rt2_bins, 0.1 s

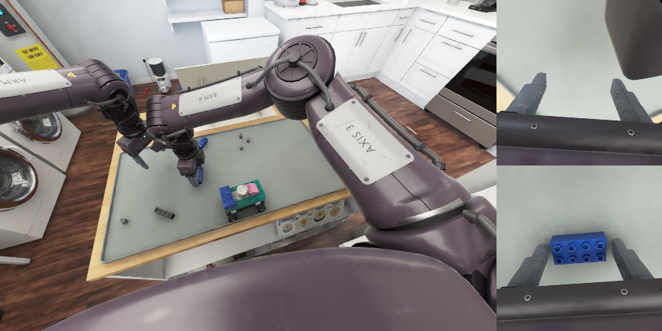R 491 99 29, 0 0 -100, 99 -16 0, 78. L 567 242 72, 0 0 -100, -83 56 0, 78. Base. Head -12 54. Camera 128 -13 540, 57 -12 -81, -21 -98 0

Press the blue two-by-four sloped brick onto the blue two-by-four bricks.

0 128 128 128 128 128 128 167 128 128 128 128 128 128 73 128 128 128 128 128
